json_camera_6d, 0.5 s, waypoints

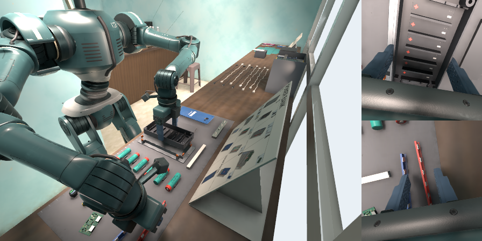R -74 226 416, 15 63 76, 87 28 -41, 40. L -49 42 678, -2 84 54, 52 -45 72, 84. Base. Camera 462, 2 -84 -54
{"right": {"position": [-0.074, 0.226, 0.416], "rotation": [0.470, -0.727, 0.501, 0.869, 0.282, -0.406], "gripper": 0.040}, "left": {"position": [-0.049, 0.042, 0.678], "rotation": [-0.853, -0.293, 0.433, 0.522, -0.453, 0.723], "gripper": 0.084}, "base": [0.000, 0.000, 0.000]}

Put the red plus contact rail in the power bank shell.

{"right": {"position": [-0.073, 0.239, 0.423], "rotation": [0.468, -0.726, 0.503, 0.870, 0.280, -0.406], "gripper": 0.022}, "left": {"position": [-0.058, 0.052, 0.665], "rotation": [-0.856, -0.294, 0.426, 0.517, -0.459, 0.722], "gripper": 0.077}, "base": [-0.001, 0.000, 0.000]}
